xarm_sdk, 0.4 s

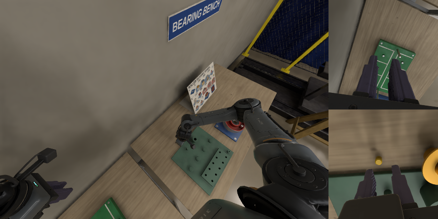R 325 -262 919, 0 0 -100, 33 -94 0, 28. L 359 240 1352, 0 0 -100, -91 -42 0, 21. Base. Head -34 59. Camera 216 -38 1765, 42 -29 -86, -57 -82 0
right.set_servo_cartesian([325.5, -262.2, 918.9, -179.8, 0.1, 19.2])
right.set_gripper_position(253)
left.set_servo_cartesian([358.5, 240.1, 1352.1, 179.9, 0.0, -65.4])
left.set_gripper_position(188)
base.move(0.0, 0.0, 0.0)
head.move(-34.5, 59.1)

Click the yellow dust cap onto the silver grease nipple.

right.set_servo_cartesian([329.2, -251.4, 911.9, -180.0, -0.2, 21.2])
left.set_servo_cartesian([358.4, 239.7, 1351.9, 179.9, -0.1, -65.4])
base.move(-0.2, 0.0, 0.0)
